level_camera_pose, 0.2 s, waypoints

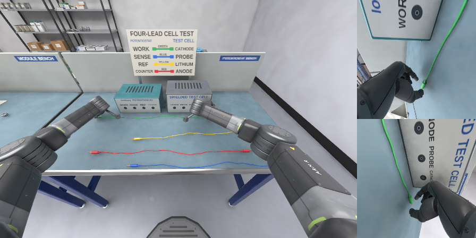R 210 492 563, 70 71 6, -9 0 100, 16, tips 15 25 125, 15 69 126, 6 44 74, -10 41 66, -22 39 59. L -511 493 570, -70 71 0, 0 0 -100, 15, tips 15 -25 125, 15 -68 126, 6 -44 75, -10 -41 66, -22 -39 59. Base. Head 0 40. Camera 523, 0 68 73, 100 0 0
R552623391570571506491500600016t500500500i500500500m500500500r500500500l500500500 L372623392430571500500500400015t500500500i500500500m500500500r500500500l500500500 B500500500 E500500

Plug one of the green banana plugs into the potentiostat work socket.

R553623391570571506491500600016i501500500r500499500 L372623392430571500500500400016t500501500i501500500l500501501 B500499500 E502500
